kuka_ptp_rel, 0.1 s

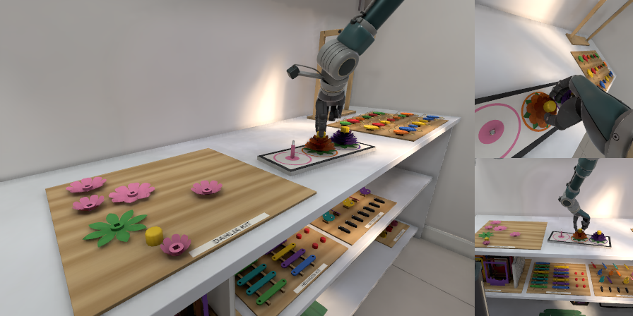R joints 7 93 -60 102 27 -49 126, 309 -575 79, 0 0 -100, 32 -95 0, 36, tips 15 21 124, 23 72 125, 6 72 125, -10 40 66, -22 39 59. Torso joints 809. Base. Camera 100 158 261, 54 -77 -35, -82 -57 -2

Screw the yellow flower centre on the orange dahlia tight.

PTP_REL {A1 -0.59, A2 0.64, A3 -0.94, A4 -0.02, A5 -3.82, A6 3.04, A7 0.67}
